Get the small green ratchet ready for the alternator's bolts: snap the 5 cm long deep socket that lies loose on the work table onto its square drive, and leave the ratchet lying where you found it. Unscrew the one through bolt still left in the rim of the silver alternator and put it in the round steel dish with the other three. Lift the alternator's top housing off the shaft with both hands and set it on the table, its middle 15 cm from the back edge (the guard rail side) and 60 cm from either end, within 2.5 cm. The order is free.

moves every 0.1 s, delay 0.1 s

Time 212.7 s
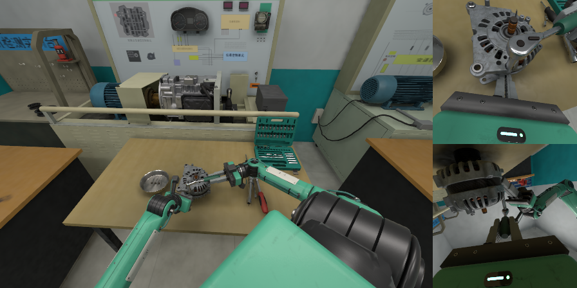C538 R490643370403505478522500402021e607623315 L469668363529571564591499459003e420640241

R500500472500532500500
R497500473500531500500
R494499474500531499500
R491499475500532499500
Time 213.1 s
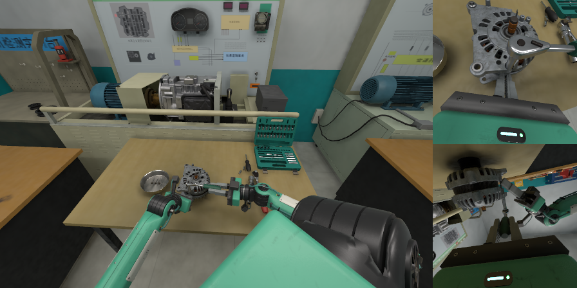C538 R490643360404505526474500403021e615627287 L468668364529571565591500459003e420640241

R491499480500526500500
R500499497500501501500
R508499514500478500500
R511499523500468500500e510486549
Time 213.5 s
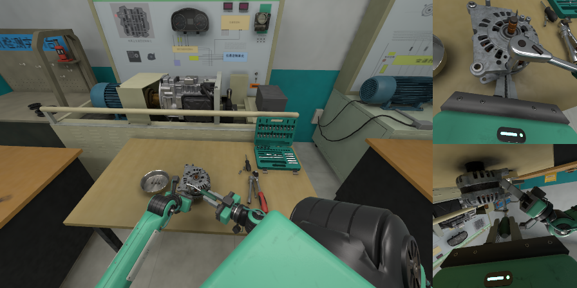C538 R489643355413505549451500413021e615629278 L469668364529571565591500459003e421640242

R508499524499468500500e501490555
R503498523499468499500e493490564
R500498523500468499500
R498498522500469499500
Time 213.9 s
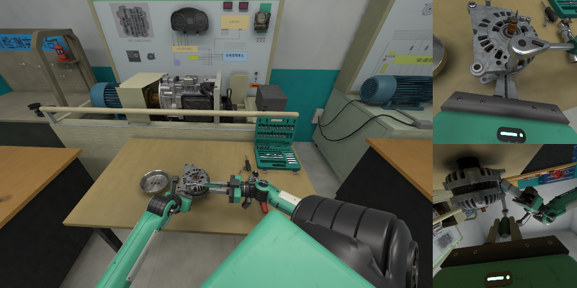C538 R491643363400504507493499400021e613627296 L468668363529571565591500460003e420640241

R495498521500470499500
R492498519500471500500e456501557
R490498517500472500500e446506550
R488498515500472500500e440503548
